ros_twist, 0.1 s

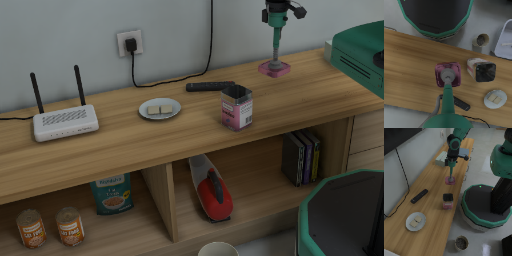R 399 193 620, 0 0 -100, -32 95 0, 0. Camera -763 846 1237, 81 -26 -53, -34 -94 -5

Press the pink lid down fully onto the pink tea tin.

twist: {linear: {x: -0.012, y: 0.096, z: -0.001}, angular: {x: 0.00, y: 0.00, z: 0.00}}
gripper: {position: 0.000}
